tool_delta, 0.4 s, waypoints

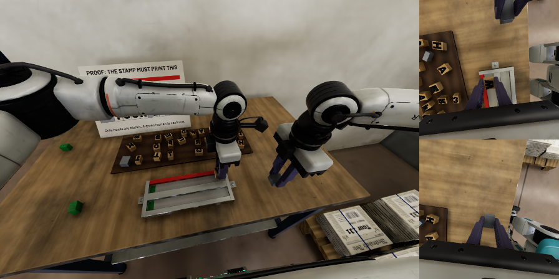R 209 390 215, 0 100 0, 18 0 -98, 29. L 37 403 248, 0 100 1, 18 0 -98, 29. Base. Camera 465, 0 72 70, 100 0 0

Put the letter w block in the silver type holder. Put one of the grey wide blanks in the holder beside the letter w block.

R500500500500500500493 L500500517499500500493 B500500500
